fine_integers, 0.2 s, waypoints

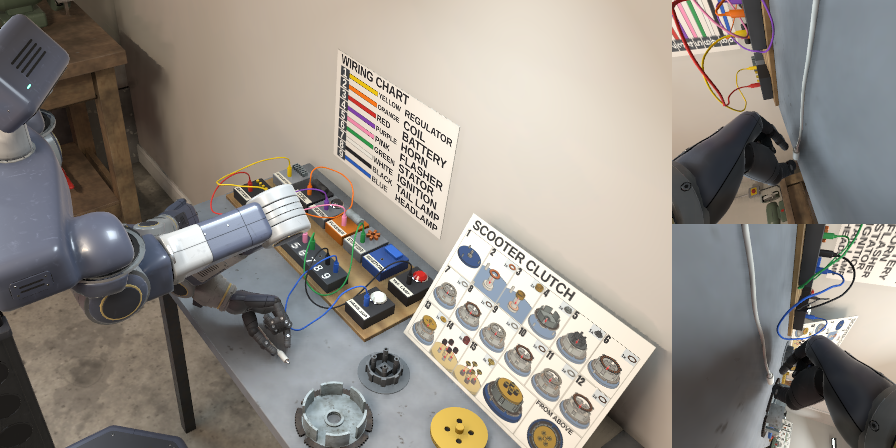R 382 -213 27, 1 -84 -54, 100 -1 4, 8, tips 15 30 124, 15 63 125, 7 43 74, -10 40 66, -21 39 59. L 370 265 25, 1 84 -54, -100 -2 -5, 8, tips 15 -30 125, 15 -63 125, 6 -43 74, -10 -40 66, -21 -39 60. Base. Camera -93 -1022 1114, 46 62 -63, 82 -57 4
38180,-21322,2704,16393,15769,-8482,777,1489,3024,12430,1527,6260,12510,655,4341,7396,-979,4003,6608,-2140,3938,5946,37011,26495,2497,-16440,15769,8449,795,1496,-3034,12461,1519,-6314,12517,649,-4346,7407,-962,-4047,6596,-2129,-3930,5983,0,0,0

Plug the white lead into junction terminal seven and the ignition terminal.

38084,-21341,1461,16305,15842,-8435,807,1467,3006,12429,1516,6240,12508,645,4427,7401,-982,3995,6607,-2086,3956,5845,37195,26487,1446,-16523,15899,8422,814,1458,-3004,12456,1478,-6292,12510,642,-4275,7406,-963,-4050,6609,-2081,-3932,5913,51,1,4
